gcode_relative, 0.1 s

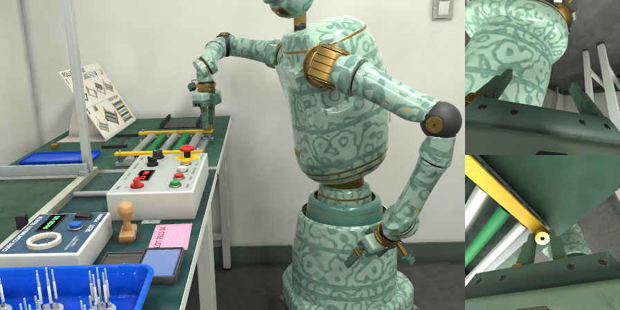R 432 -211 820, 0 0 -100, -66 -75 0, 26. L 28 258 485, 23 -59 -77, 93 37 -1, 110. Base. Camera 547 1545 1165, -11 -96 -25, -99 12 -4

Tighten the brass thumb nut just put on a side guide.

T1 G91 G1 X-0.4 Y0.0 Z0.4 A0.1 B-0.2 C2.6 S18.5
